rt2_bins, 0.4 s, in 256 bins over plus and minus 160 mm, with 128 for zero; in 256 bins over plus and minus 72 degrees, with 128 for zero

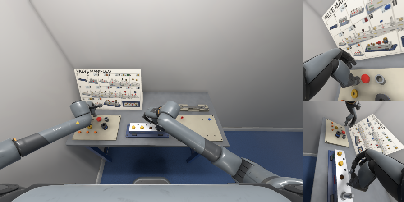R 456 5 134, -1 -1 -100, 62 79 -1, 4, tips 16 31 108, 25 57 109, 6 45 63, -13 42 57. L 542 395 100, 1 0 -100, -86 -50 -1, 38, tips 16 -19 123, 26 -74 125, 6 -74 125, -13 -41 66. Base. Head 0 52. Camera 126 1 752, 62 0 -78, 0 -100 0

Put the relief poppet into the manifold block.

0 128 129 105 128 128 128 254 129 128 128 128 127 127 128 128 128 128 129 127 128 128 128 128 128 128 152 128 128 128 128 128 128 128 128 128 128 128 128 128 128 128 128 128
